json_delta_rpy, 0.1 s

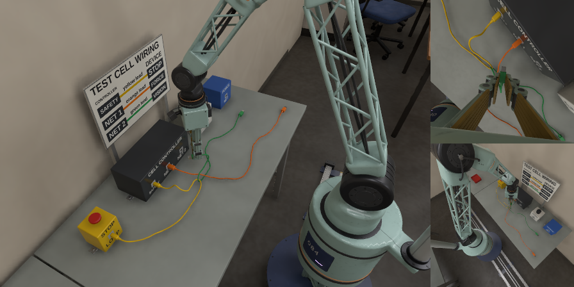R 352 -474 139, 1 1 -100, -30 -95 -2, 15. Base. Camera 704 252 977, -37 -61 -70, -85 53 -2

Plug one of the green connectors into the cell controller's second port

{"arm": {"position": {"x": -5.6, "y": -7.3, "z": -6.7}, "rotation": {"roll": 0.1, "pitch": -0.1, "yaw": -4.3}, "grip": 0.04}}
